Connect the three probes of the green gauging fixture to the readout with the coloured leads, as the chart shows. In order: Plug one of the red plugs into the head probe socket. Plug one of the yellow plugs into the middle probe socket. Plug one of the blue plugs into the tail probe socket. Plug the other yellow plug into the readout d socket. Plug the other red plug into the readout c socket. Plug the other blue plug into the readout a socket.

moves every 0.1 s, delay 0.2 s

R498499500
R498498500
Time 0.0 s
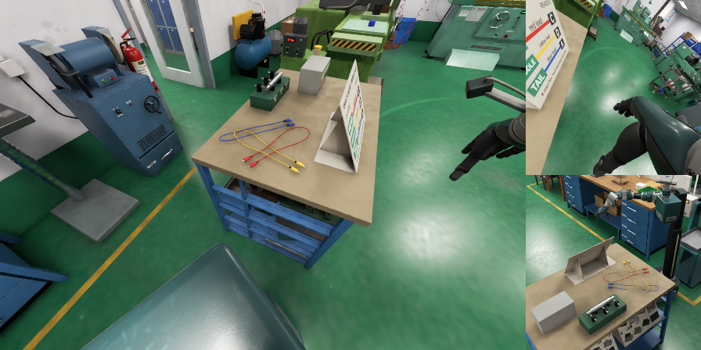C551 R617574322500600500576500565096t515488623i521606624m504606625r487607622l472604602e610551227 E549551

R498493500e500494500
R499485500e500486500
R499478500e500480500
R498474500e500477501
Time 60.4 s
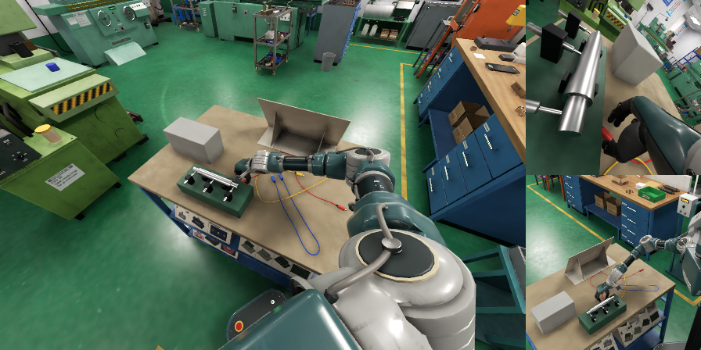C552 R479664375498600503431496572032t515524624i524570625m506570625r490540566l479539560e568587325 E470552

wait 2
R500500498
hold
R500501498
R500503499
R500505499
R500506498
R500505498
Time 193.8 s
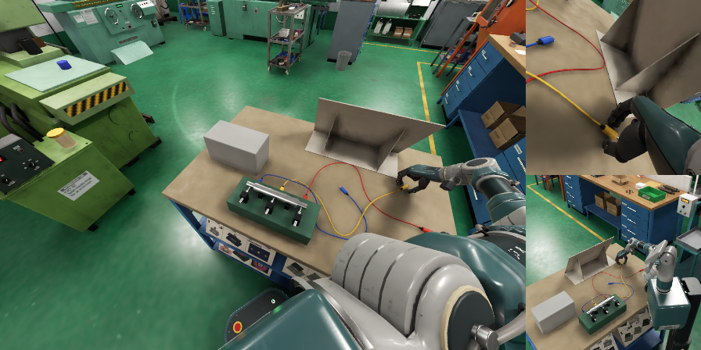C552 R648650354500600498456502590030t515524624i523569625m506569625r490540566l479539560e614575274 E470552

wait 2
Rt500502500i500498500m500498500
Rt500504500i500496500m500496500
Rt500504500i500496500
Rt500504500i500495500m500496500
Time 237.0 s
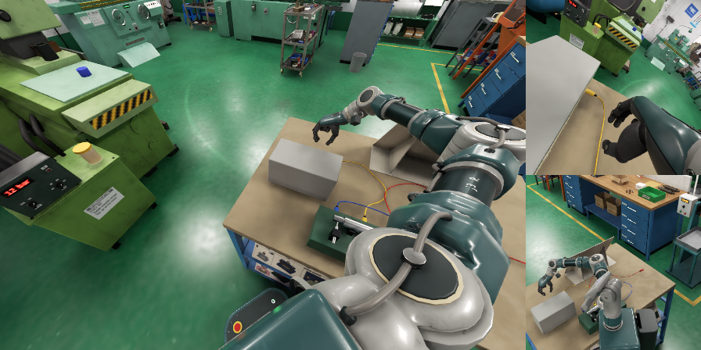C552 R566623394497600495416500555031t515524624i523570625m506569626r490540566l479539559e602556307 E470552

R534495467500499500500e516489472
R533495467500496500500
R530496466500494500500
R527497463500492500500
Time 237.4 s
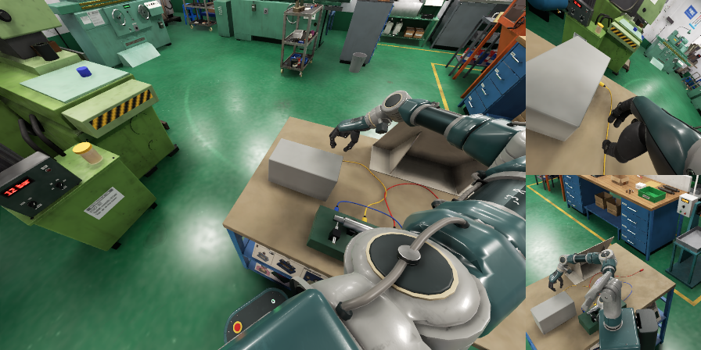C552 R580620381498600496416500554031t515524624i523570625m506569626r490540566l479539559e610550294 E470552

R525498461500489500500e509495477
R518499463499486500500
R511501467499484500500
R504503471499482500500
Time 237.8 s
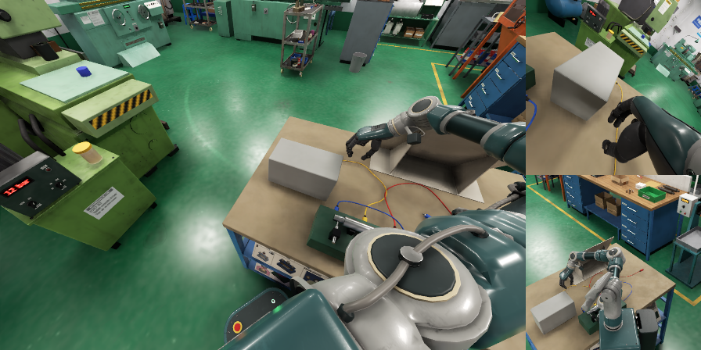C552 R592619367498600496411500545031t515524624i523570625m506569626r490540566l479539559e614546283 E470552

R501503475499482500500
R500503478499482500500
R500504480499482500500
R500503481499482500500
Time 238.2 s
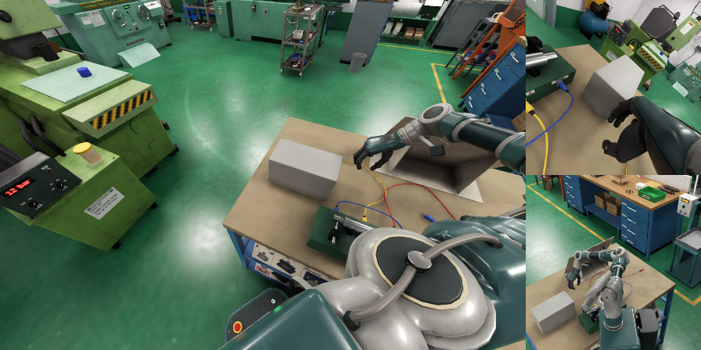C552 R595620355499600495402500522031t515524624i523570625m506569626r490540566l479539559e616545279 E470552

R499503482498482499500
R500502482498482499500
R500502482499482500500
R501502483499482500500
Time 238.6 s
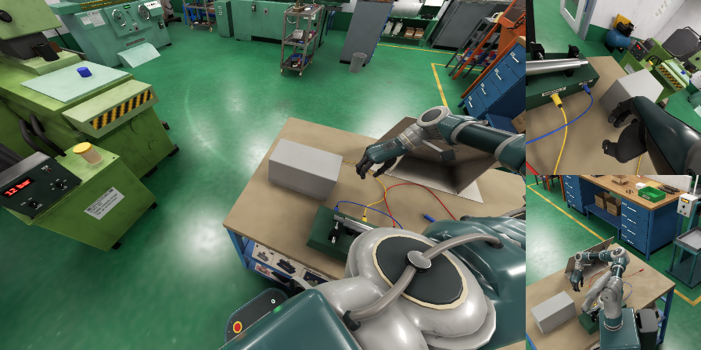C552 R595622347501600494400500497031t515524624i523570625m506569626r490540566l479539559e615545279 E470552

R501503483499482500500
R501503484499482499500
R501503485499482499500
R500502486499482499500
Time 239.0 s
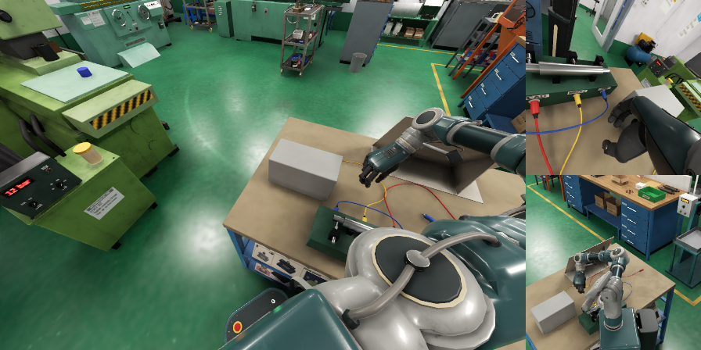C552 R596623340502600493404500471031t515524624i523570625m506569626r490540566l479539559e615545279 E470552

R500503487499482500500
R501503488499482499500
R501503489498482499500
R501502491499485499500
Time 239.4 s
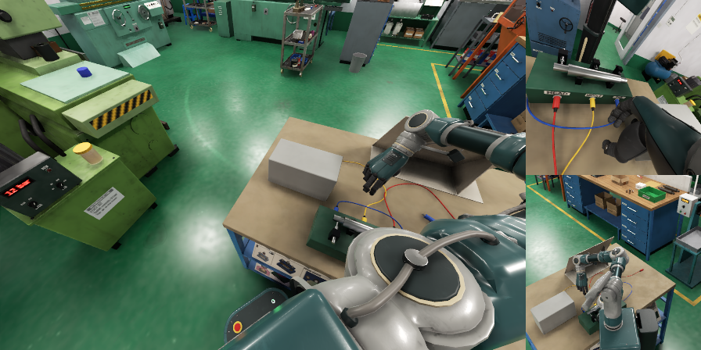C552 R597624335505600493415501448031t515524624i523570625m506569626r490540566l479539559e615545280 E470552

R500502494499490500500
R500501496500495500500
R499500498
hold
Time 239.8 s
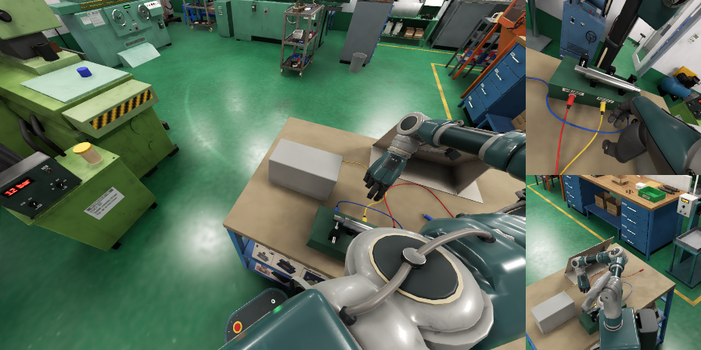C552 R597626331507599493428501431031t515524624i523570625m506569626r490540566l479539559e615545281 E470552

hold
hold
hold
R499500500
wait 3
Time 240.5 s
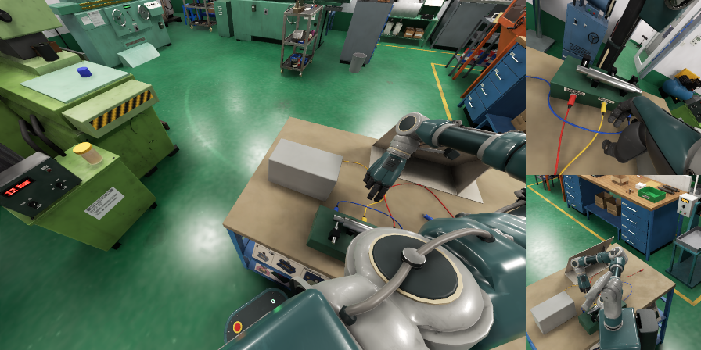C552 R597626331507600493429501430031t515524624i523570625m506569626r490540566l479539559e615545282 E470552

B498499500
B494496500
B486491500
B479485500
R501500498500500500500 B471479501
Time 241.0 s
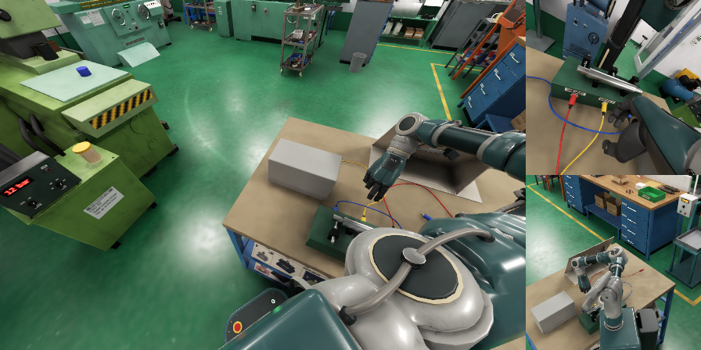C552 R598626331508599493429501430031t515524624i523570625m506569626r490540566l479539559e615545282 E470552

B465474501
B459470501
R500499498 B454467500
B449464500
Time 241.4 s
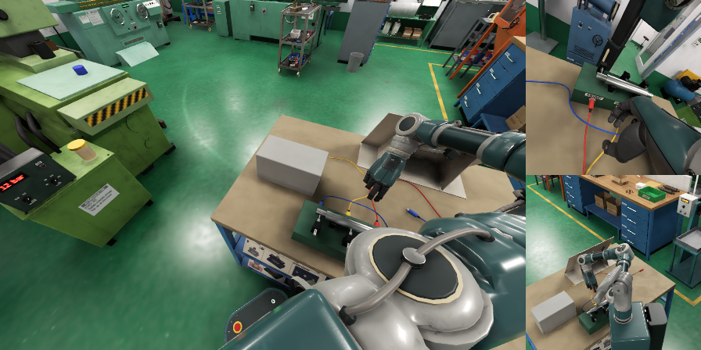C552 R598626331508599493429501430031t515524624i523570625m506569626r490540566l479539559e613545283 E470552

B446461501
B443459501
B441457501
B439457501
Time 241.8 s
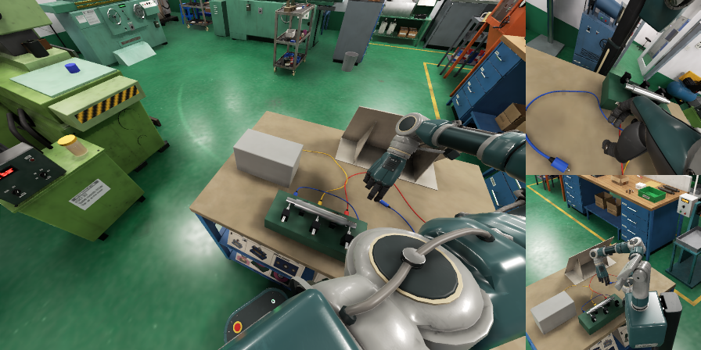C552 R598626331508599493429501430031t515524624i523570625m506569626r490540566l479539559e612545283 E470552

B439456501
B440457501
B442458501
B444460501
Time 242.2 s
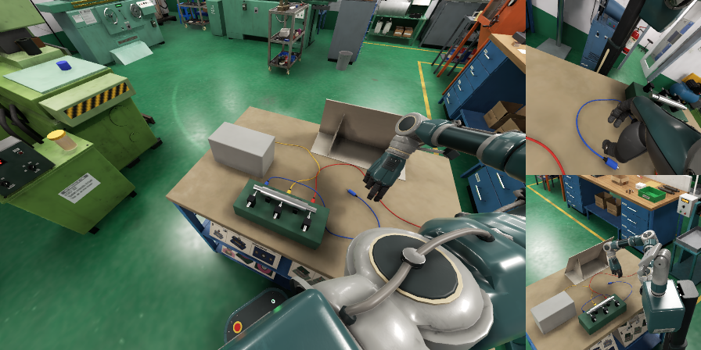C552 R597626331508599493429501430031t515524624i523570625m506569626r490540566l479539559e611545283 E470552

B447462501
B452465501
B457469501
B463473501
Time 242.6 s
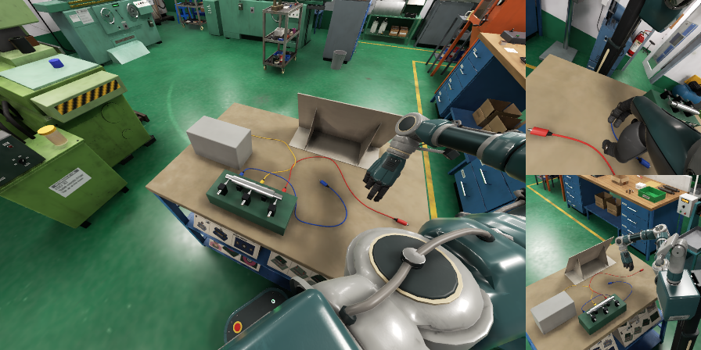C552 R597626331508599493429501430031t515524624i523570625m506569626r490540566l479539559e611545283 E470552

B468478500
B475483500
B482488500
B490492501
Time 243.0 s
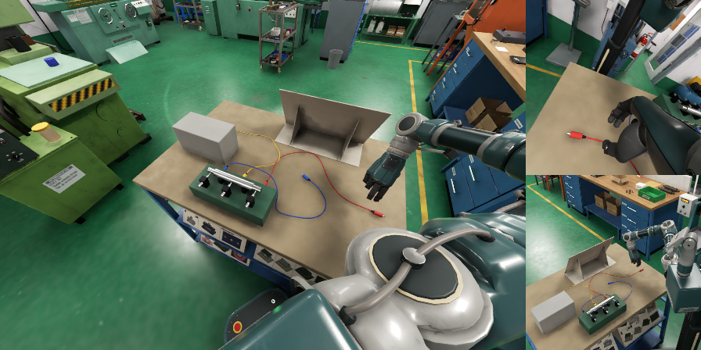C552 R597626331507599493429501430031t515524624i523570625m506569626r490540566l479539559e613545283 E470552

hold
hold
hold
hold
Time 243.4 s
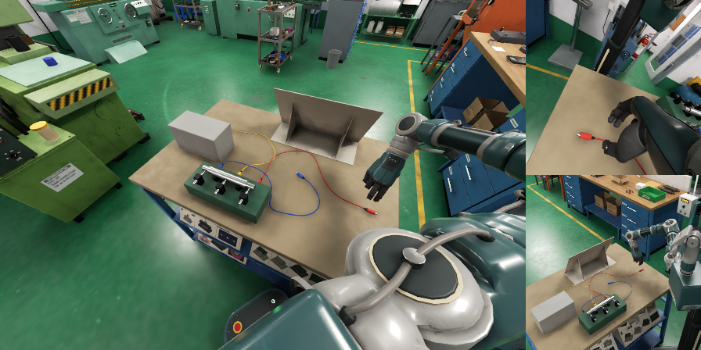C552 R597626332507599493429501430031t515524624i523570625m506569626r490540566l479539559e614545282 E470552

hold
R502503497500497500500
R503508495500494499500
R505514493500490499500
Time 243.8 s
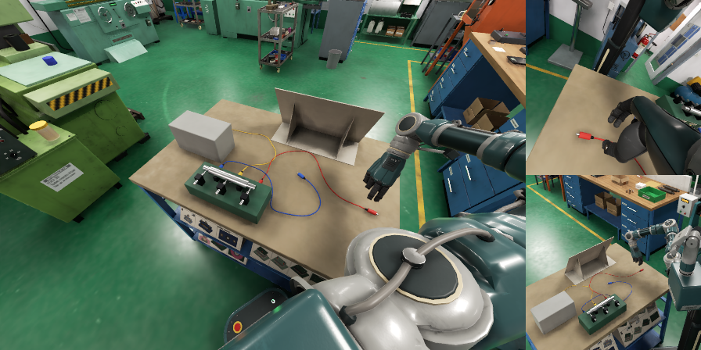C552 R598626331508599493430501429031t515524624i523570625m506569626r490540566l479539559e615545282 E470552

R506518492500488498500
R507521492500489499500
R506522493500490499500
R505522494500491499500
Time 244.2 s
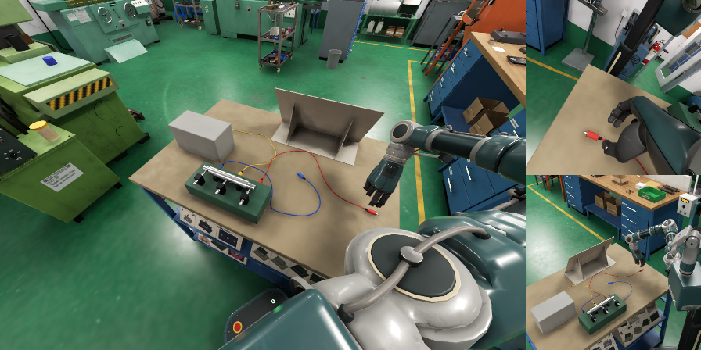C552 R600632329510599494440502420031t515524624i523570625m506569626r490540566l479539559e614546283 E470552

R502521496500493499500
R501517496500495500500
R500512497
R500506498501499500500
